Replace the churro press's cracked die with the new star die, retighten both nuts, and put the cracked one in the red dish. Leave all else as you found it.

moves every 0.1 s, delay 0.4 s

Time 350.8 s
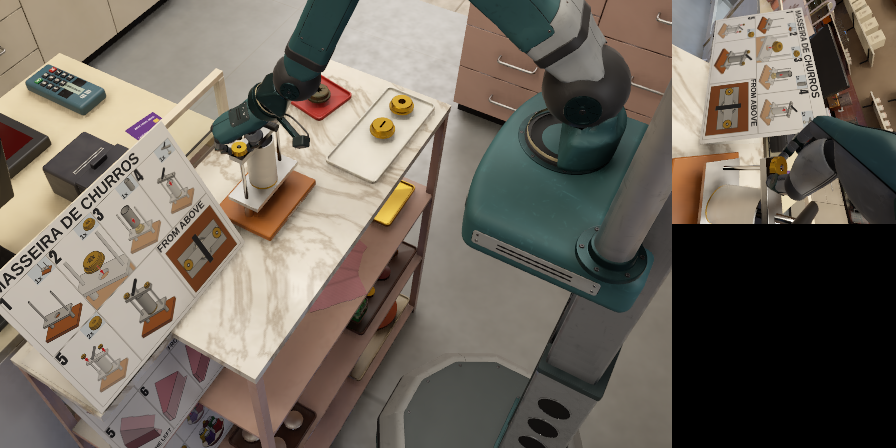C552 R458730477497593536402503483011t515528624i516565625m507543564e527601454

R499499503489515500500
R500500503489516501500t505525492i503478492m500501499
R500500503489517502500
R500500503489517502500
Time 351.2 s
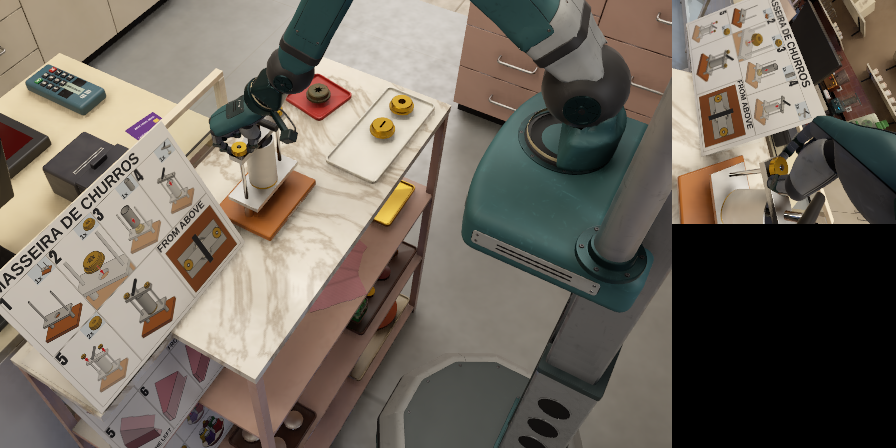C552 R458730477503598522400503501011t513528624i516565625m507544563e528601455

R500500503490517503500
R501500503490516503500t507525491
R501500503491515504500
R501500502491515504500
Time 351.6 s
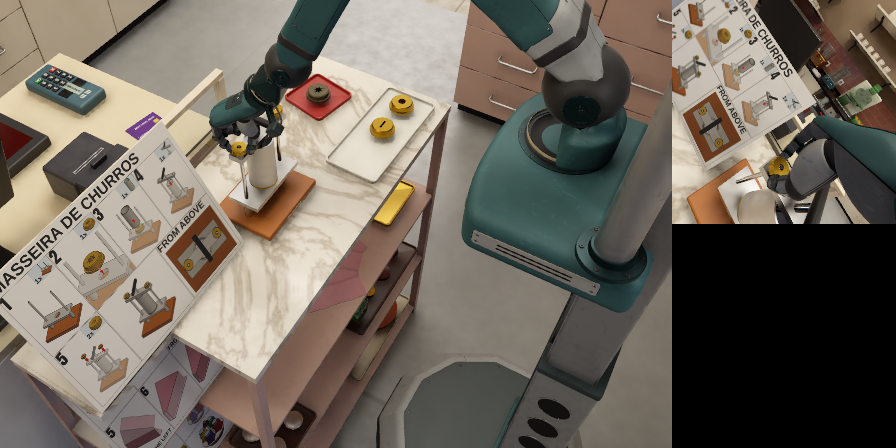C552 R458730477505600506403503523012t513528624i515565625m507545562e528601456

R501500502492514504500
R501500501493512504500
R500500501494511504500
R500500501495509504500
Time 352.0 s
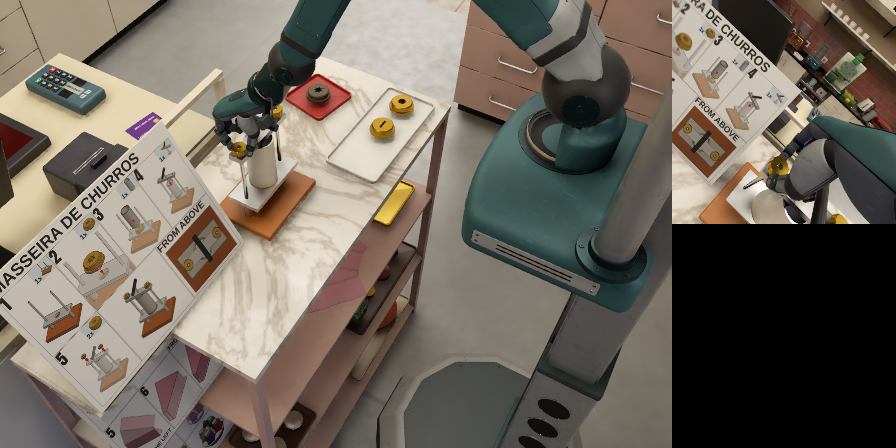C552 R458730477499600491410503544012t515528624i515564625m507545562e528601457

R500500501496507503500
hold
hold
Rt503520494i503483495
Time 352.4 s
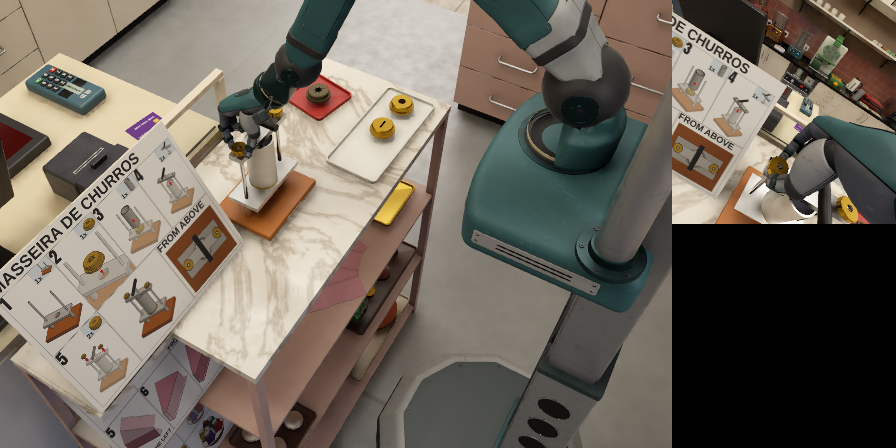C552 R458730477491598482419503558012t515528624i515564625m507545562e528601458

Rt501508498i501493498
Rt500499500i500501500
Rt500497500i500503500
Rt500496500i500505500
Rt500492499i500510500m500499505
Ri500507500m500499506
